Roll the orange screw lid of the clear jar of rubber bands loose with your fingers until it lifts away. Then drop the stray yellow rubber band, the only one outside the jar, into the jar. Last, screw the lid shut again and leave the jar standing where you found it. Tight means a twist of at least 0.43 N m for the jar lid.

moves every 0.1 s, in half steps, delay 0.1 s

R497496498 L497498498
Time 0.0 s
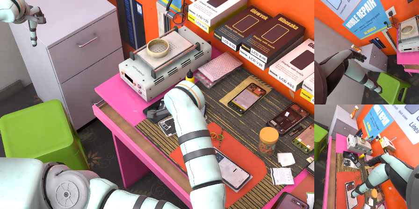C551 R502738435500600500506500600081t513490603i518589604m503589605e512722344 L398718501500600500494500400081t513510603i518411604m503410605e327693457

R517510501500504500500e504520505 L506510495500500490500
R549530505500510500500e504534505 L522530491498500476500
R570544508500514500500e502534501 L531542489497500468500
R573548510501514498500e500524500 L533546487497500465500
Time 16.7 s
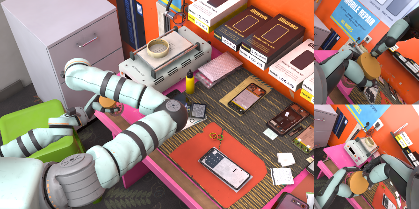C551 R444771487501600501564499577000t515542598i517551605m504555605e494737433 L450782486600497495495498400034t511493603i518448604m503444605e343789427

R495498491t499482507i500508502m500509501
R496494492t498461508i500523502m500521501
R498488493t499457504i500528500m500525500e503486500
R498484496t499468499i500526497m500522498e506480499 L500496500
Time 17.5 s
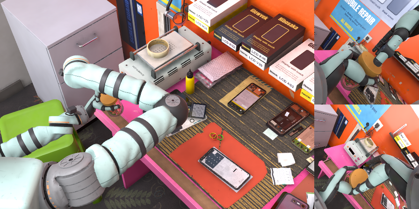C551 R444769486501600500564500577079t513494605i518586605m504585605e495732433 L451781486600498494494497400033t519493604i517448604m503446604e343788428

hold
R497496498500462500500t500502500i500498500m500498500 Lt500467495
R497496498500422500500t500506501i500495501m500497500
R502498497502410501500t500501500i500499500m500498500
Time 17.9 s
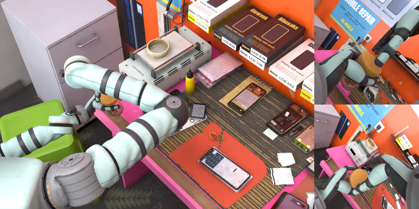C551 R443769486500600500555500584078t513494605i518584605m504585605e496735431 L451781486600498494494497400033t518493604i517448604m503446604e343788428

R502498497502408501500
R498496499503408500500 Lt500467495
R497496500503408500500e514534463
R498496499502408501500
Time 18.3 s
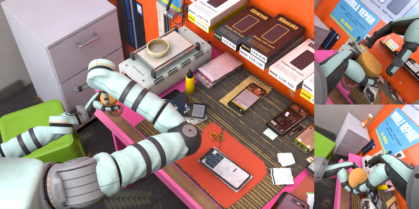C551 R444769486500600500489500599075t513496605i518583605m504583605e503746419 L451781486600498494494497400033t517493604i517448604m503446604e343788429

R498498499502408501500e496526492
R498498499500408500500
R497498498501414498500
R496500495509448492500
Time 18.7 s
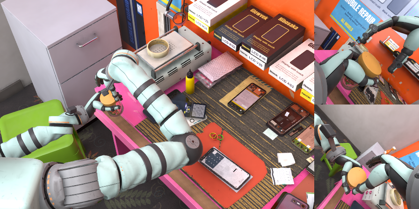C551 R444769486500600500427500568075t513495605i518583605m504583605e503751417 L451781486600498494494497400033t516492604i517448604m503446604e343788429

R496504489517482485500e494514498
R495504486519498482500
R494506488518502483500
R498518493513500487500 Lt500467495
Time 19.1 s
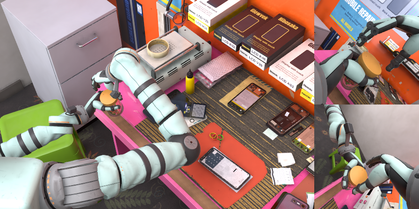C551 R444770485508599511413502549075t513495605i518583605m504583605e502753417 L451781486600498494494497400033t516492604i517448604m503446604e343788428

R501524498507500490500
R500514500
hold
hold
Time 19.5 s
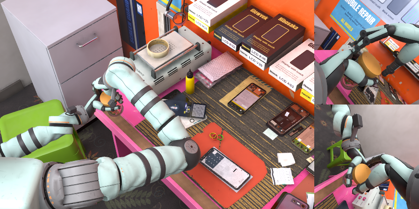C551 R444774484515597517413505550075t513495605i518583605m504583605e502756415 L451781486600498494494497400033t515492604i517448604m503446604e343788428

hold
R498498496505498504500
R496500495508498509500
hold
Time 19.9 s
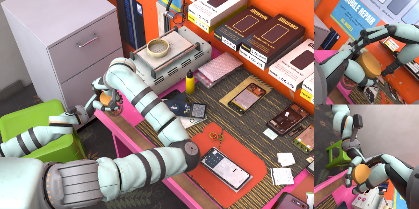C551 R444774484513597519413502549075t513495605i518583605m504583605e502756414 L451781486600498494494497400033t515492604i517448604m503446604e343788428

hold
hold
Rt500502500i500496501m500496501
Rt500504500i500494501m500494501
Rt500504500i500495500
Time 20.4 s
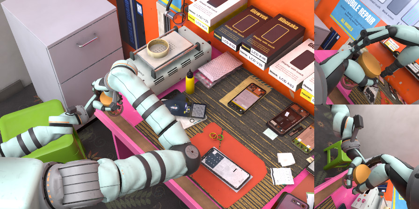C551 R444774484511597521413500549074t513496605i518583605m504582605e502758413 L451781486600498494494497400033t515492604i517448604m503446604e343788428

Rt500504500m500495500
Rt500504500i500497500m500496500
Ri500496500m500495500
Rt500503500i500496500m500495500
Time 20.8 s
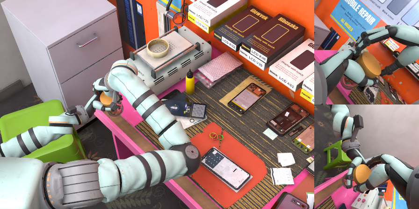C551 R444774484511597521413500549062t513501605i518577605m504575606e502758413 L451781486600498494494497400033t515492604i517448604m503446604e343788428

Rt500503500i500496500m500495500
Rt500504500i500496500m500495500
Ri500496500m500498500
Rt500499500i500501500
Rt500514499i500492499m500495498
Rt501530495i500481497m500489497
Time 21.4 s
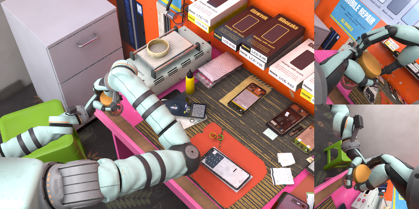C551 R444775484511597521413500549052t513506605i518570605m504570605e502758413 L451781486600498494494497400033t515492604i517448604m503446604e343788428

Rt503541490i499474495m500485497 Lt502467495i500523491m501512494
Rm500486497
Rt503541488i499472494m500483496 Lt502475497i500518494m501509496
Lt500492500i501507499m500503499
Rm501483496 Lt500501500i501500500m500499500
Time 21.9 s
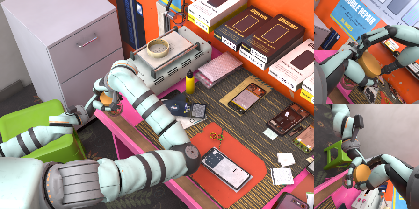C551 R444775484511597521413500549050t514507605i518569605m503569605e502758413 L451781486600498494494497400034t515492604i516446604m503446604e343788429

Lt500501500m500499500
Lt500502500i500501499m500499500
Lt499502500i499501499m500499499
Lt499505500i499495500m500493500
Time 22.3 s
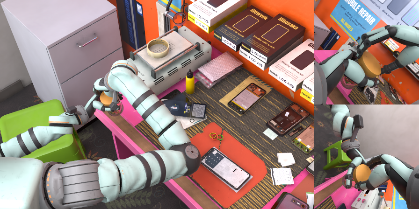C551 R444774484511597521413500549050t513507605i518569605m504569605e502758413 L451781486600498494494497400040t516495604i517443605m503443605e343788428

Lt498510500i500481500m500480500
Lt498515499i501472499m501476500
Lt498516497i501475500m501478500
Lt499507499m501486500
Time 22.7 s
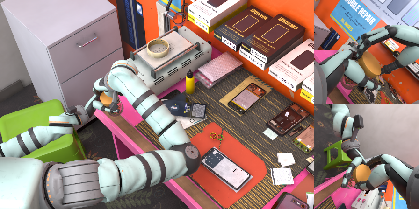C551 R444775484511597521413500549050t513507605i519569605m504569605e502758413 L451781486600498494494497400074t513508603i517421605m503422605e343788428

hold
Lt500498501
Lt500497501
hold
Lt501497501
R498496499499500502500
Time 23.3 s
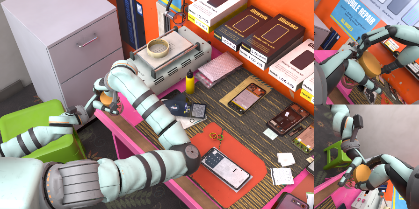C551 R444774484511597521413500549050t513507605i518569605m504569605e502758413 L451781486600498494494497400081t512512603i517412604m504412605e343788428

R500492500494500505500
R500490503487500507500
R501490506483500509500
R500488507483500509500
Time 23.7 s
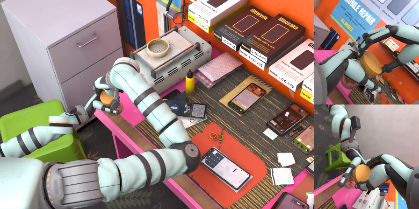C551 R444774484508598516413499549050t513507605i518569605m504569605e502757414 L451781486600498494494497400081t513510603i517412604m504412605e343788428

R501488506483500509500 Lt500501500
R501490506483500509500
R500492503
R498494499497500500500
